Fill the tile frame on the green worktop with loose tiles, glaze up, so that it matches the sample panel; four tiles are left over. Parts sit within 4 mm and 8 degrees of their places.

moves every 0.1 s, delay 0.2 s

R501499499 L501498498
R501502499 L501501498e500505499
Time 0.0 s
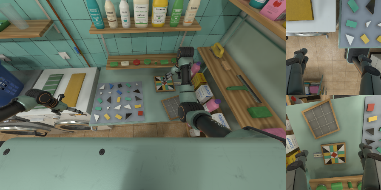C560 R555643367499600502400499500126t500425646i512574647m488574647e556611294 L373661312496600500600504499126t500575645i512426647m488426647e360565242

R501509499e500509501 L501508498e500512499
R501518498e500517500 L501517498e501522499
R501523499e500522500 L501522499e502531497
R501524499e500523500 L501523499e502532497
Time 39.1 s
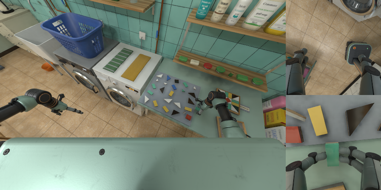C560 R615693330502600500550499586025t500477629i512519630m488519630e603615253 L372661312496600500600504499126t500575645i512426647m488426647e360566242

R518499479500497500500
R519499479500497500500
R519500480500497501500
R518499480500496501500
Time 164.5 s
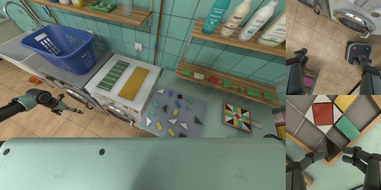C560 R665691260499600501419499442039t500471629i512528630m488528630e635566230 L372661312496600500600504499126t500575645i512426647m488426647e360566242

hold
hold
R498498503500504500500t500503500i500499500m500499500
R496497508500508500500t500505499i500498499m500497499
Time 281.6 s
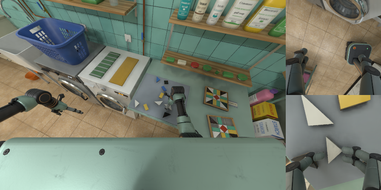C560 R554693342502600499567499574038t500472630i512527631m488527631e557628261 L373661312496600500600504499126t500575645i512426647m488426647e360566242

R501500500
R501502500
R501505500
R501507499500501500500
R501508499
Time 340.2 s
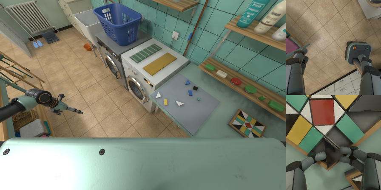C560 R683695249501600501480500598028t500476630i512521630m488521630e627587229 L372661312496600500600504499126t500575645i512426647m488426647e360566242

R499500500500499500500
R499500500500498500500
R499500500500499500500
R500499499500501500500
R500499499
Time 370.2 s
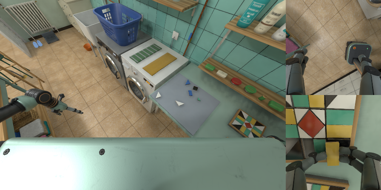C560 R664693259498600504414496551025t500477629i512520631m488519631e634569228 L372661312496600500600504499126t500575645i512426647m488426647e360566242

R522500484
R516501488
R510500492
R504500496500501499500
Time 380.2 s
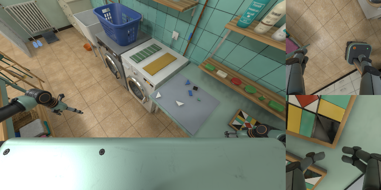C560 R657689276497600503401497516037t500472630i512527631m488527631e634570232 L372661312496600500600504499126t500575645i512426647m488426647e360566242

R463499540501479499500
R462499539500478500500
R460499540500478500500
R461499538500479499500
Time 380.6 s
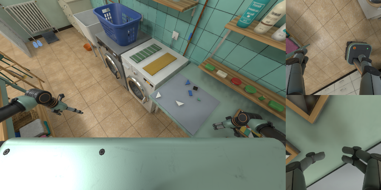C560 R642689293498600503401498487037t500472630i512527631m488527631e629585231 L372661312496600500600504499126t500575645i512426647m488426647e360566242

R460500538501479499500
R459500537501479499500
R456500536500479500500
R456500535500479500500
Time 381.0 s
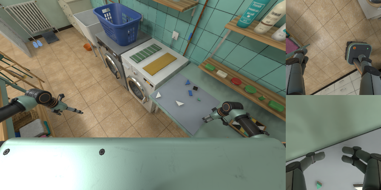C560 R627689309498600502409499458037t500472630i512527631m488527631e617603237 L372661312496600500600504499126t500575645i512426647m488426647e360566242

R458500534500479499500
R458501534500479499500
R457502532500479500500
R455503531500479500500
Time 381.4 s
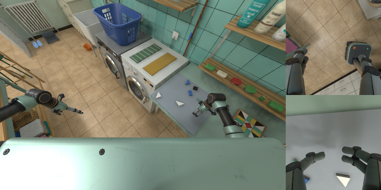C560 R610689324498600501426499433037t500472630i512527631m488527631e602617248 L372661312496600500600504499126t500575645i512426647m488426647e360566242

R454503529500479499500
R458504526500481499500
R466506519500485500500
R480507511501491500500
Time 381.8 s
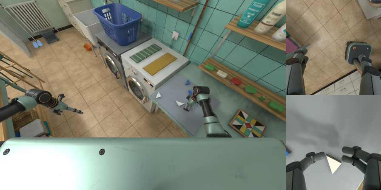C560 R592691338498600500449499414037t500472630i512527631m488527631e584623261 L372661312496600500600504499126t500575645i512426647m488426647e360566242

R492505504501496500500
R500503500
hold
hold
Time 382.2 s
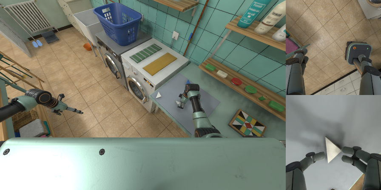C560 R583693344498600500463499407037t500472630i512527631m488527631e576625266 L373661312496600500600504499126t500575645i512426647m488426647e361566242

hold
R500501499
R501502499
R501505500
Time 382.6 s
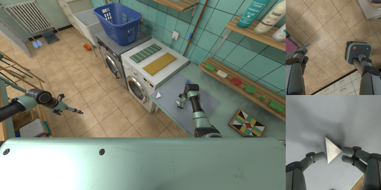C560 R583693344498600500463499407037t500472630i512527631m488527631e575625266 L372661312496600500600504499126t500575645i512426647m488426647e360566242

R501508500500501500500
R500509500
R500509500
R500507499
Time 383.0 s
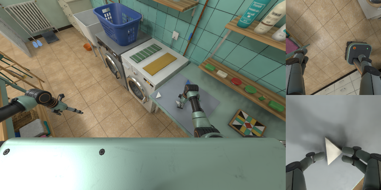C560 R583696344498600500462499407037t500472630i512527631m488527631e575624267 L372661312496600500600504499126t500575645i512426647m488426647e360566242

R500505499
hold
R501501499
hold
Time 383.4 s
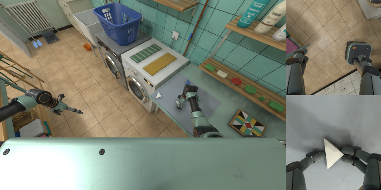C560 R582699344498600500462499408037t500472630i512527630m488526630e574624268 L373661312496600500600504499126t500575645i512426647m488426647e360566242

Rm500501501
Rt500505500i500496500m500496500
Ri500495500
Rm500495500
Rt500503500i500495500m500495500
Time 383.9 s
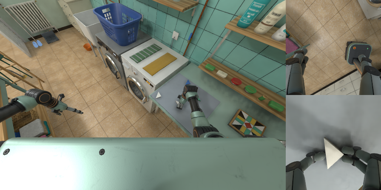C560 R583699345498600500462499408034t500474629i512526630m488525630e574624268 L373661312496600500600504499126t500575645i512426647m488426647e360566242

R501501498t500497500i500501500
Rt500498500i500500501m500500501
Rt500500499i500499500m500499500
Rt500503499
Rt500504499i500497500m500499500
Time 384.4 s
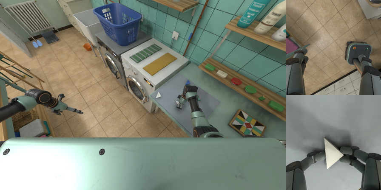C560 R583699345498600500462499408029t500475629i512523630m488521630e574624268 L373661312496600500600504499126t500575645i512426647m488426647e360566242

Rm500498500
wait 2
R501499499t500503499
R502498499i500497499
R502495499
R502492499
R501489498
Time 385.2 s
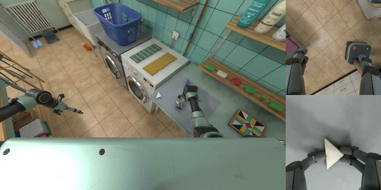C560 R583698344498600500462499408028t500476629i512523631m488521631e574624268 L372661312496600500600504499126t500575645i512426647m488426647e360566242

R501489498
R503491497500503500500
R506494494500508500500
R513496487500517500500
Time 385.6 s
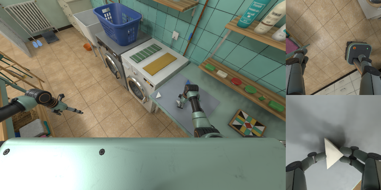C560 R583695344498600500462499408028t500476629i512522630m488521631e575625267 L373661312496600500600504499126t500575645i512426647m488426647e360566242

R519496481500526501500
R525497476500533501500
R527499474500536500500
R528499473500538500500m500497499
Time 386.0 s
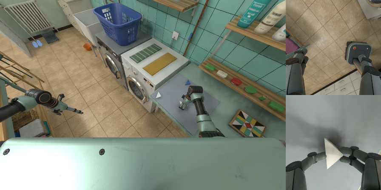C560 R588693338498600501438499422028t500476629i512522630m488521631e580625262 L373661312496600500600504499126t500575645i512426647m488426647e360566242

R528499473500538500500
R529499473500538500500
R528499472500538500500
R528499472500538500500
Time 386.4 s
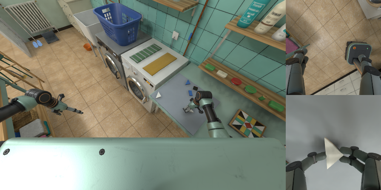C560 R598693327499600501407500464028t500476629i512522630m488521631e590623252 L372661312496600500600504499126t500575645i512426647m488426647e360566242

R528499472500538500500
R528499472500538501500
R527498473500538501500
R527498473500538500500
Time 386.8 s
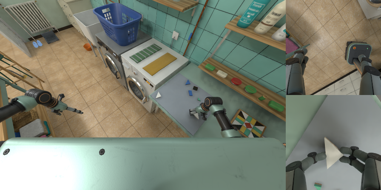C560 R608693316500600502401500517028t500476629i512522630m488521631e602617242 L372661312496600500600504499126t500575645i512426647m488426647e360566242

R528499472500538500500
R527499472500538500500
R526499473500538500500
R526499473500538500500
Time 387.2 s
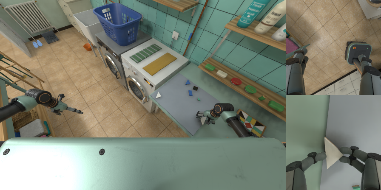C560 R618692306501600502424499565028t500476629i512522630m488520631e614607234 L372661312496600500600504499126t500575645i512426647m488426647e360566242

R527500472500538500500
R527500472500538500500
R527500472500538500500
R527499472500538500500
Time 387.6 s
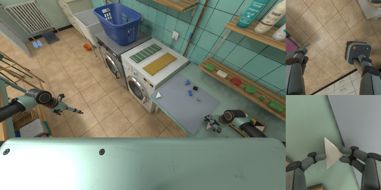C560 R628692296501600501468499595028t500476629i512522630m488520631e623595229 L372661312496600500600504499126t500575645i512426647m488426647e360566242

R527499472500538500500
R527499473500537500500
R527499472500538500500
R526499473500538500500
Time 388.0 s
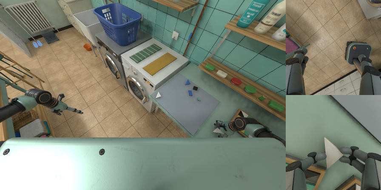C560 R639693286502600500521500598028t500476629i512522630m488520631e629582228 L372661312496600500600504499126t500575645i512426647m488426647e360566242

R526499474500537500500
R526501473500538500500
R526502472500537500500
R526501473500535500500
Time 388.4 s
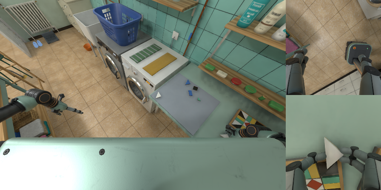C560 R651692277502600499568500573028t500476629i512522630m488520631e633573229 L372661312496600500600504499126t500575645i512426647m488426647e360566242

R524499477500530500500
R518499484500523499500
R511500490500515499500
R505500495500508500500
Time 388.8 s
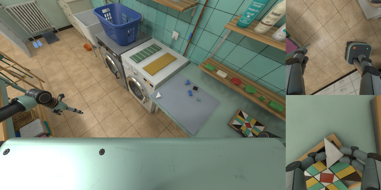C560 R662693268501600499594500534028t500476629i512522630m488520631e634571228 L372661312496600500600504499126t500575645i512426647m488426647e360566242

R502500497500504500500
hold
hold
R499499500500500500500
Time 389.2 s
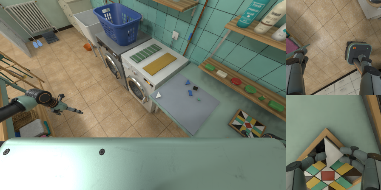C560 R665693266501600499597499523028t500476629i512522630m488520631e633572227 L372661312496600500600504499126t500575645i512426647m488426647e360566242

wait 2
R500500499t500502500i500497499m500497498
R500502498500501500500
R500502498
R500502499t500502500m500498499
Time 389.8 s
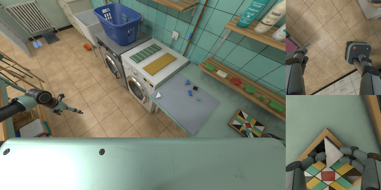C560 R664694266501600498597499523028t500476629i512522630m488520630e633572227 L372661312496600500600504499126t500575645i512426647m488426647e360566242

R500501499500501500500
R500500499500502500500i500498499
Rt500502499m500499499
hold
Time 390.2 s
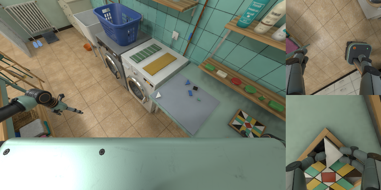C560 R665695266501600498598499521028t500475630i512522630m488520630e632574226 L372661312496600500600504499126t500575645i512426647m488426647e360566242

hold
Ri500498500
hold
hold
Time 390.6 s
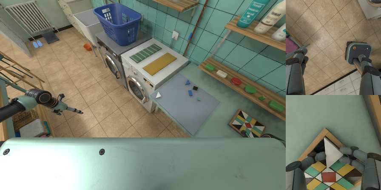C560 R665694266501600498598499520029t500475630i512522630m488520630e632574226 L372661312496600500600504499126t500575645i512426647m488426647e360566242

R500499499
R501499498
hold
hold
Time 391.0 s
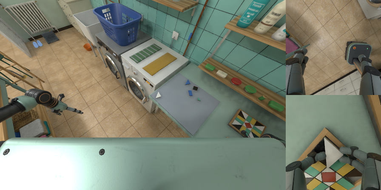C560 R665694265501600498598499520029t500476630i512522631m488520630e632574226 L372661312496600500600504499126t500575645i512426647m488426647e360566242

hold
R499500500
hold
hold
R500499500
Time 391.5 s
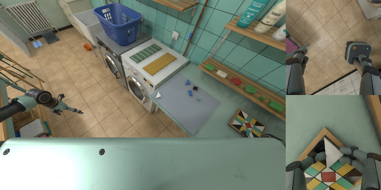C560 R665695265501600498598499520029t500476630i512522631m488520630e632574226 L372661312496600500600504499126t500575645i512426647m488426647e360566242

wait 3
Rt500501500i500499500m500499500
Rt500501500i500499500m500499500
Rt500498500i500502500m500502500
Rt500497500i500503500m500503500
Rt500495500i500505500m500505500
Rm500505500
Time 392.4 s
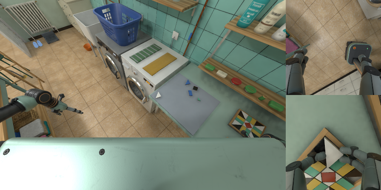C560 R665695266501600498598499520029t500475630i512522631m488521630e632574226 L372661312496600500600504499126t500575645i512426647m488426647e360566242

Rt500498500m500504500
hold
hold
Rt500501499
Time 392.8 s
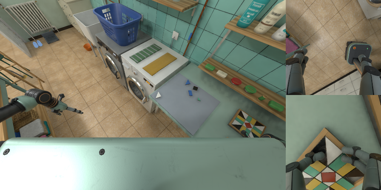C560 R665695266501600498598499520039t500471630i512527631m488526630e632574226 L372661312496600500600504499126t500575645i512426647m488426647e360566242

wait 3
R499497499
R500495499
R500493500
R500491500
R500490500
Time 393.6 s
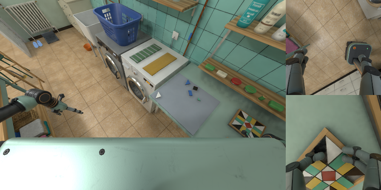C560 R665693265501600498598499520038t500471629i512527631m488527630e633572227 L372661312496600500600504499126t500575645i512426647m488426647e360566242

R500491499
R500493499
R499495499
hold
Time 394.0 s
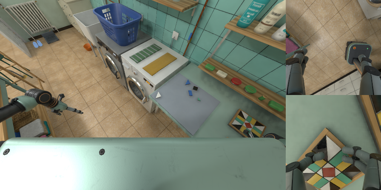C560 R665690266501600498598499520038t500471629i512527631m488527630e635566231 L372661312496600500600504499126t500575645i512426647m488426647e360566242

R500499499
hold
hold
R495498504500501500500
